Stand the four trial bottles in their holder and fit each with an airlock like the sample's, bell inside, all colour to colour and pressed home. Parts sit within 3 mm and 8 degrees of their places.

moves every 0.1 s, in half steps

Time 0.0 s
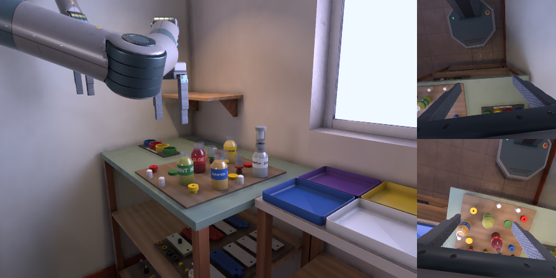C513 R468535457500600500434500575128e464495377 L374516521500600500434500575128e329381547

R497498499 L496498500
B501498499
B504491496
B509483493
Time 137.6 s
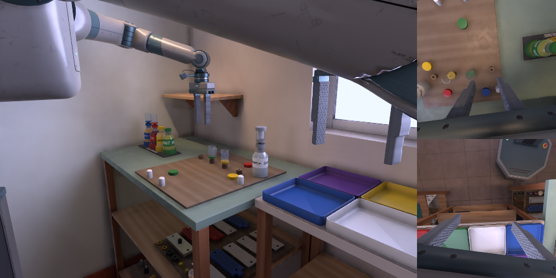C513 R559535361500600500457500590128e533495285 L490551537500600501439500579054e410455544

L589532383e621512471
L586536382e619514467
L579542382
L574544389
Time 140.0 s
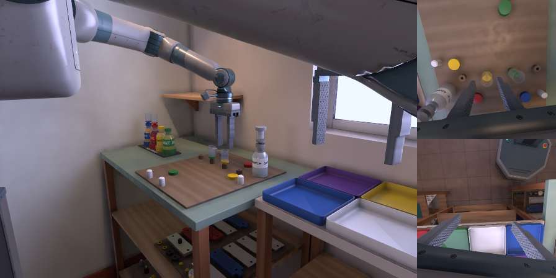C513 R559535361500600500457500590128e533495285 L513571507500600500439500579053e441465534

L496560500e517532489
L496556500e517532489
L498548501e510534490
L498534501e507528492
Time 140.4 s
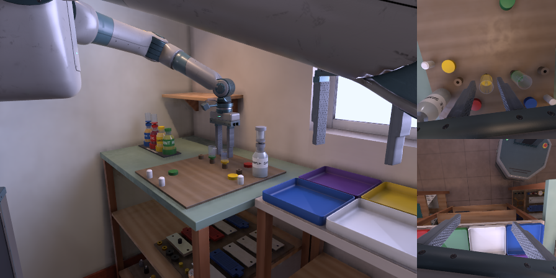C513 R559535361500600500457500590128e533495285 L512580507500600500439500579053e442470532

L497518499e506516494
hold
hold
hold
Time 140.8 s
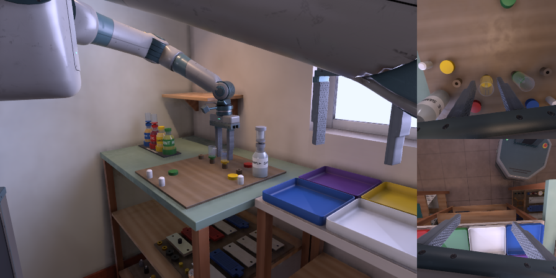C513 R559535361500600500457500590128e533495285 L512582507500600500439500579053e443472532

L497498499500500500475
hold
hold
hold
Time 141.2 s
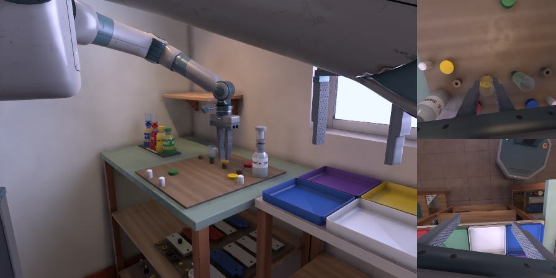C513 R559535361500600500457500590128e533495285 L512582507500600500439500579032e443472532

hold
L498498501500500500495
hold
hold
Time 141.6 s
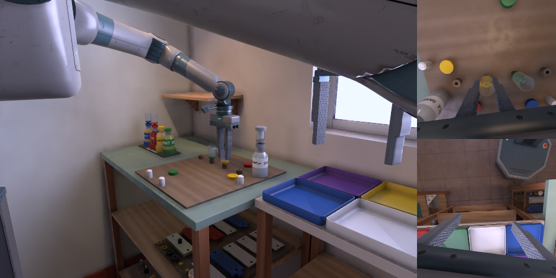C513 R559535361500600500457500590128e533495285 L512582507500600500439500579032e443472532

hold
L497468499
L494436501
L487404509
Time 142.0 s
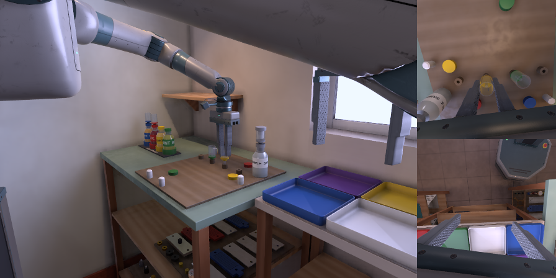C513 R559535361500600500457500590128e533495285 L512577508500600500439500579032e442470533

L476392522e461442524
L462398535e451440527
L447412549
L432426562
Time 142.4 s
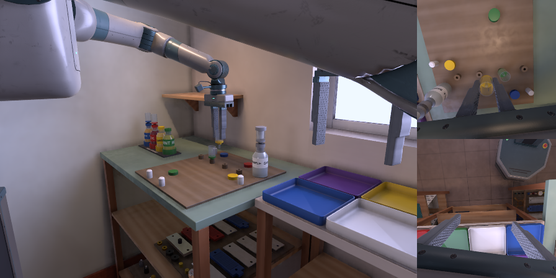C513 R559535361500600500457500590128e533495285 L506561513500600500439500579032e433460537

L420434575
L412444589
L404454600e392482527
L400464605e387486523
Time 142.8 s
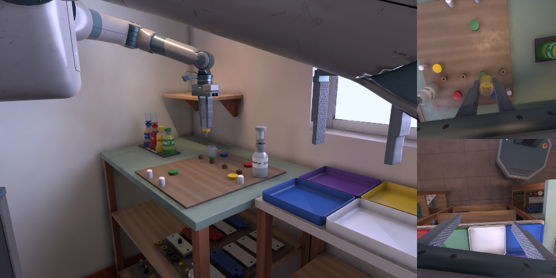C513 R559535361500600500457500590128e533495285 L492552528500600500439500579032e416456543

L397472608e389492518
L397478607e390496512
L396482605e392500507
L395482601e399504503
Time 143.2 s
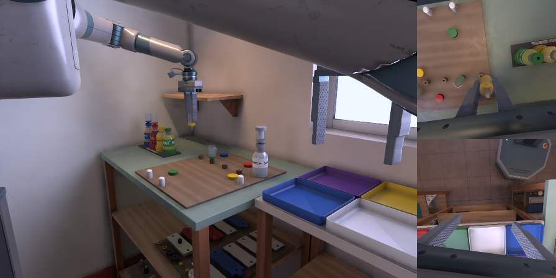C513 R559535361500600500457500590128e533495285 L476549546500600500439500579032e397455545

L396482598e403502498
L399482594
L399486594
L399488594
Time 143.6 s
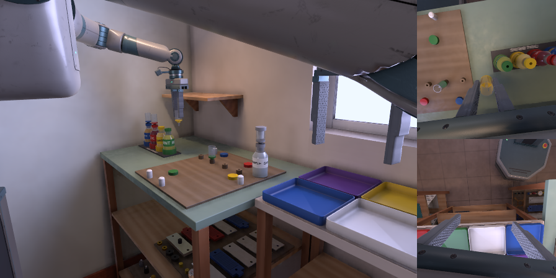C513 R559535361500600500457500590128e533495285 L459546561500600499439501579032e381455545

L399490599
L396492598
L397498595
L408508582
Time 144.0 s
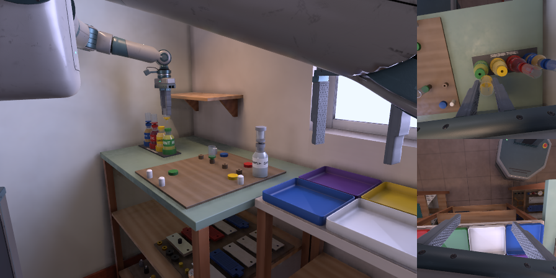C513 R559535361500600500457500590128e533495285 L443546577500600499439501579032e369457543

L426514565
L452514542
hold
hold
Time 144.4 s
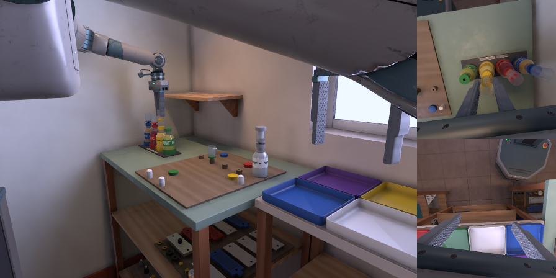C513 R559535361500600500457500590128e533495285 L436548584500600500439500579032e365459542

hold
hold
hold
hold
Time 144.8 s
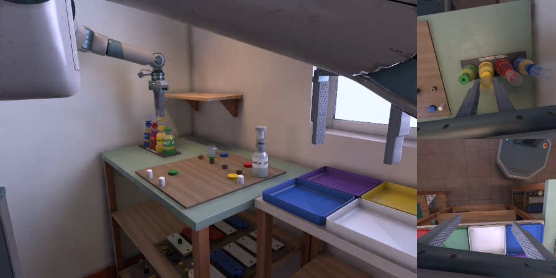C513 R559535361500600500457500590128e533495285 L436548585500600500439500579032e365459542

hold
L502496495
hold
hold
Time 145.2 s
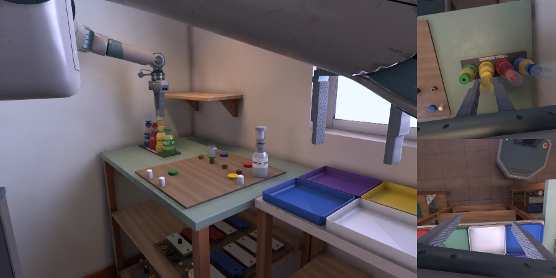C513 R559535361500600500457500590128e533495285 L436548584500600500439500579032e365459542

hold
hold
L498500496
L496502497
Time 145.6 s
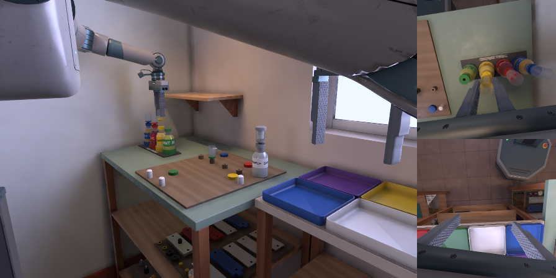C513 R559535361500600500457500590128e533495285 L436548584500600500439500579032e365459542

L497508499
L497512499
L499514498
L499512498
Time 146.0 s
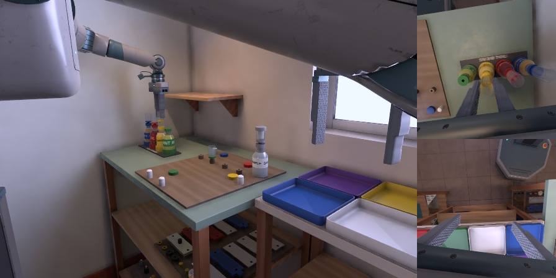C513 R559535361500600500457500590128e533495285 L436551584500600500439500579032e365459542

L501508497
hold
hold
hold
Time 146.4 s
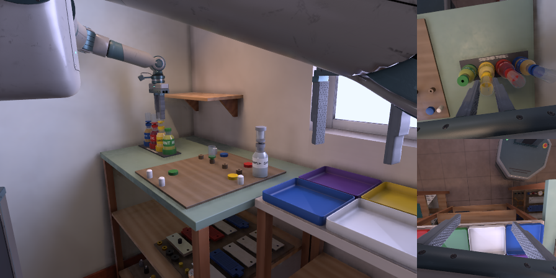C513 R559535361500600500457500590128e533495285 L436552584500600500439500579032e366459542

L498502496
L498508496
L496514497
L497518499
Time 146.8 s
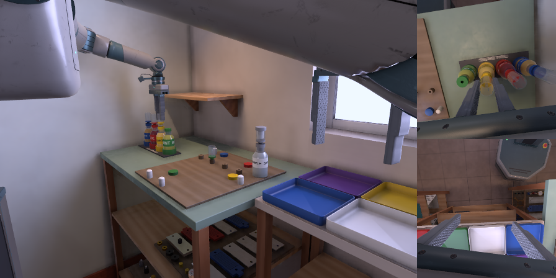C513 R559535361500600500457500590128e533495285 L436554584500600500439500579032e366459542

L497520499e512498505
L496518497e511496503
L496512497
hold
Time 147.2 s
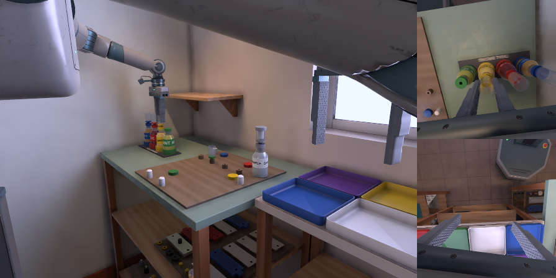C513 R559535361500600500457500590128e533495285 L436556584500600500439500579032e367459543

L496502497
L496500497
L499496498
L499492498
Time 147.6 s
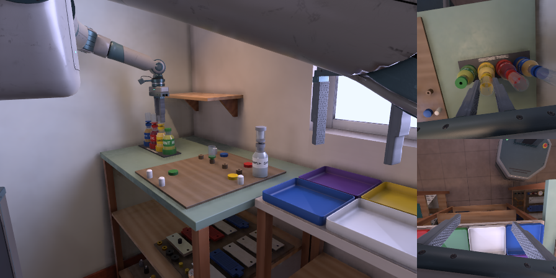C513 R559535361500600500457500590128e533495285 L436556585500600500439500579032e367459543

hold
hold
hold
hold
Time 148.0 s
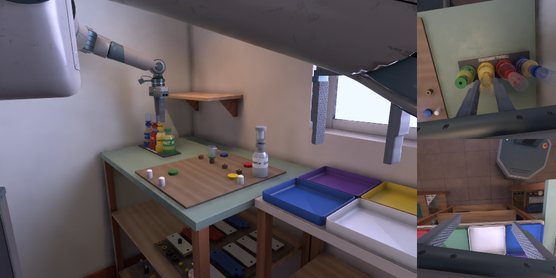C513 R559535361500600500457500590128e533495285 L436556585500600500439500579032e367459543

L501496497
L501498497
hold
L499498498500500500517
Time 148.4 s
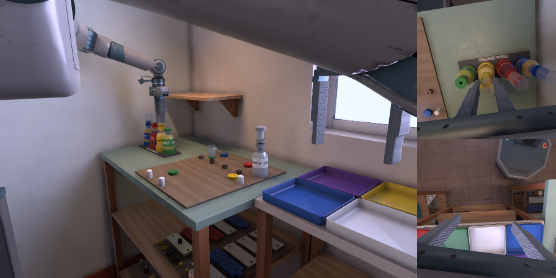C513 R559535361500600500457500590128e533495285 L436556585500600500439500579034e367459543

hold
hold
hold
L498496496
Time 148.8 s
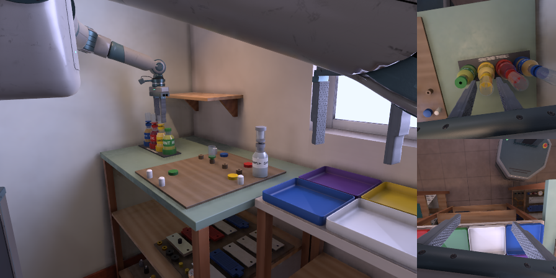C513 R559535361500600500457500590128e533495285 L436556585500600500439500579049e368459543

hold
hold
hold
L498468496
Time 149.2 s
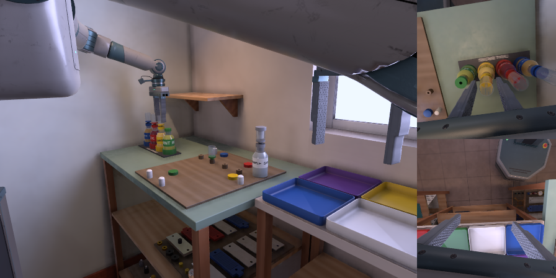C513 R559535361500600500457500590128e533495285 L436555585500600500439500579049e367459543

L496436497
L496404493
L498394483
L504424450
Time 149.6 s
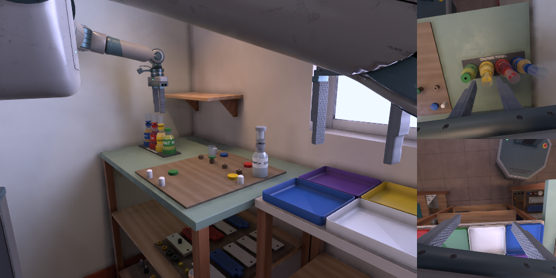C513 R559535361500600500457500590128e533495285 L435542583500600500439500579049e363458542

L515466414500500500500
L534502388
L552522378
L566532379
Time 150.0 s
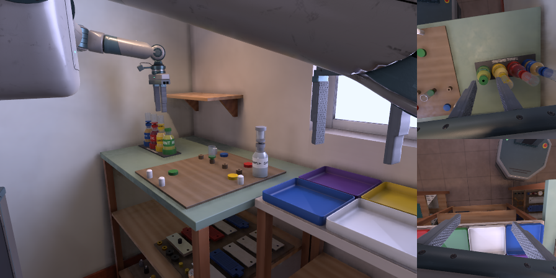C513 R558535361500600500457500590128e533495285 L441542567500600501439499579049e361458541

Re501502502 L576538388500500500505e561492517
L588540397
L597540406499500498497
L604538411
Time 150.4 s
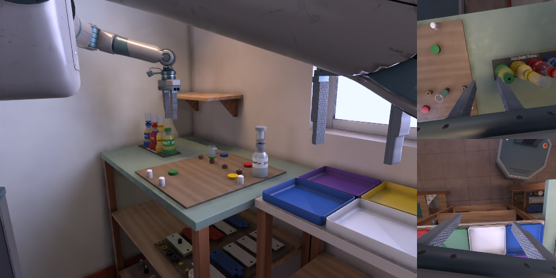C513 R559535361500600500457500590128e533495285 L456548551500600501439499579051e372457544

L610538413
L615538419e635502508
L617540422e642502502
L616538425
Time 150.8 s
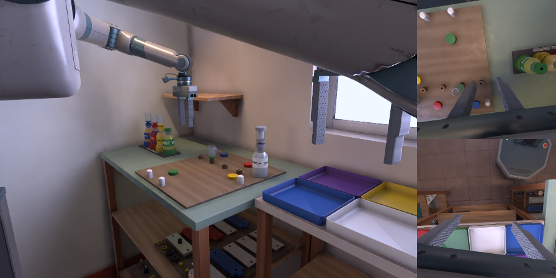C513 R559535361500600500457500590128e533495285 L474555538500600500439500579051e392457545

L615538426500500500504
L616536429
L615540435499500498497
L592548447
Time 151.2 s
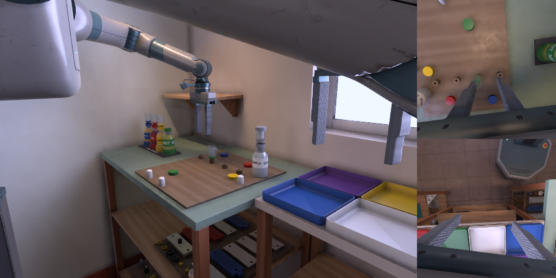C513 R559535361500600500457500590128e533495285 L493562527499600500439500579052e415459543

L564552463e585530476
L535538481
L516520491
hold
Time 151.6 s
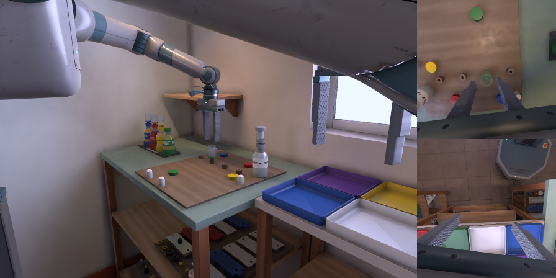C513 R559535361500600500457500590128e533495285 L500568524500600500439500579052e424463540

hold
hold
hold
hold
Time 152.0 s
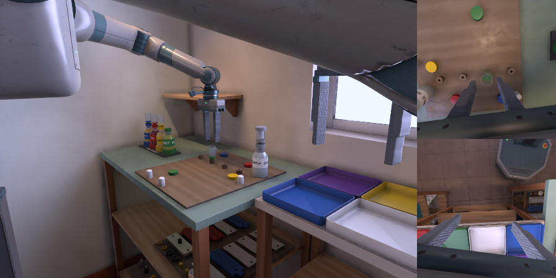C513 R559535361500600500457500590128e533495285 L500568524500600500439500579052e425463540

hold
hold
L497498499
L496498500
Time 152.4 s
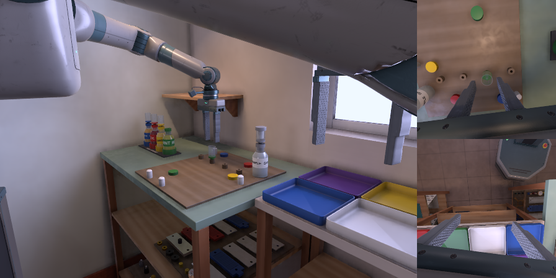C513 R559535361500600500457500590128e533495285 L500568524500600500439500579052e425463540

hold
hold
hold
hold
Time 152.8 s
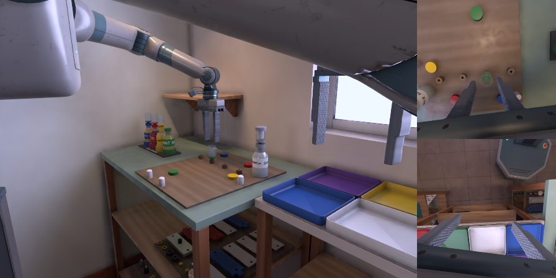C513 R559535361500600500457500590128e533495285 L500568524500600500439500579052e424463540

hold
hold
hold
L499496498
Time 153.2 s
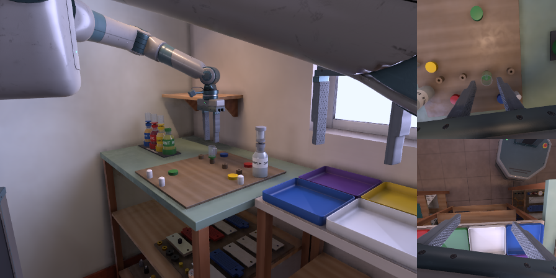C513 R559535361500600500457500590128e533495285 L500568524500600500439500579052e424463540

hold
hold
hold
hold
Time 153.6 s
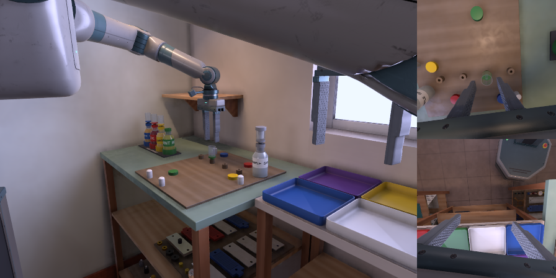C513 R559535361500600500457500590128e533495285 L500568524500600500439500579052e424463540

hold
hold
hold
hold
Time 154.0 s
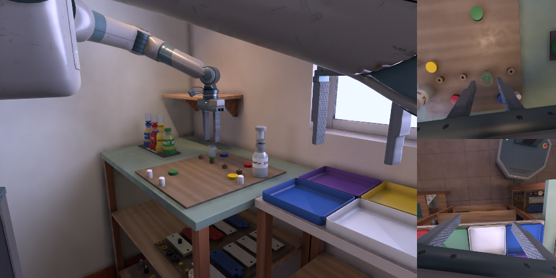C513 R559535361500600500457500590128e533495285 L500568524500600500439500579052e424463540

hold
L499518498
L499538498
L499554498
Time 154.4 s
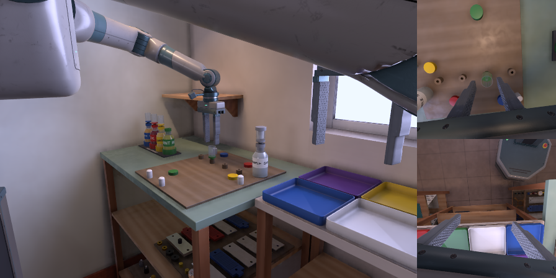C513 R559535361500600500457500590128e533495285 L500571524500600500439500579052e425464540

L501558497
L499556498
L497548499
L498532501e519518492
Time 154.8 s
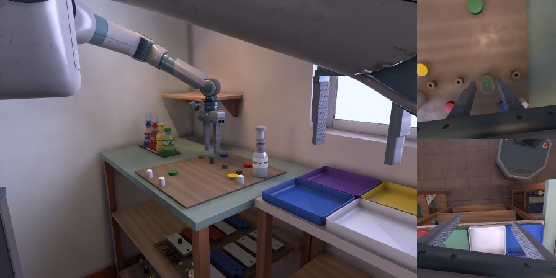C513 R559535361500600500457500590128e533495285 L500580524500600500439500579052e427469539

hold
hold
L497500499
hold
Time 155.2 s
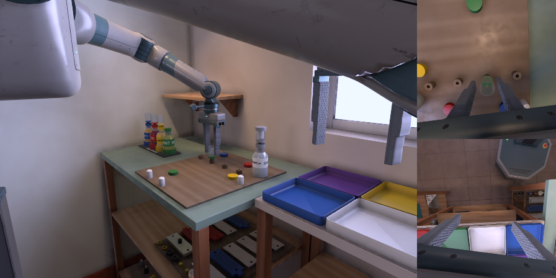C513 R559535361500600500457500590128e533495285 L500582524500600500439500579052e428470538

L497498499500500500475
hold
hold
hold
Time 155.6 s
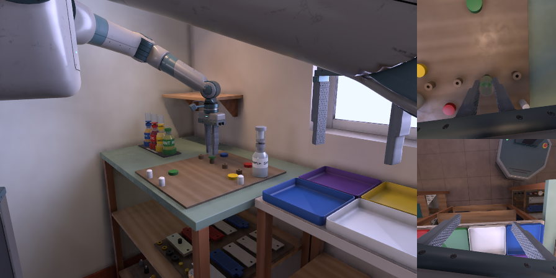C513 R559535361500600500457500590128e533495285 L500582524500600500439500579032e428470539

hold
hold
L496470497
L493438499
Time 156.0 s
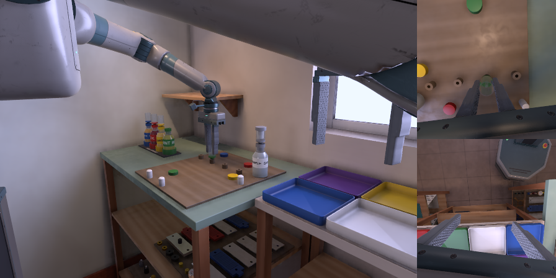C513 R559535361500600500457500590128e533495285 L500581524500600500439500579032e428470539

L488410507
L477398517e463448516
L461402533
L445412549
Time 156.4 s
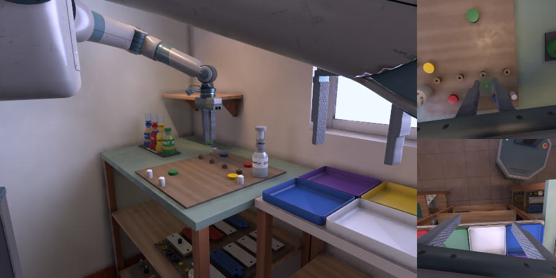C513 R559535361500600500457500590128e533495285 L497566526501600500439500579032e421462541

L425430564501500502500
L412444573
L404454580e400480514
L398458585
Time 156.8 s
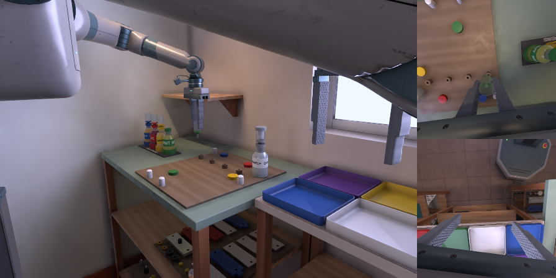C513 R559535361500600500457500590128e533495285 L482555539500600501439500579032e405457545

L395460587
L391464585
L390466587
L393466588
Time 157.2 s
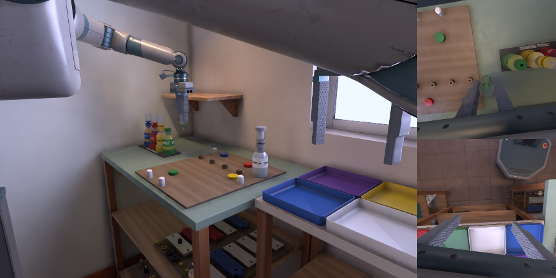C513 R559535361500600500457500590128e533495285 L465550554500600500439500579032e386456545

L396468589
L399474587
L414490572
L435506552
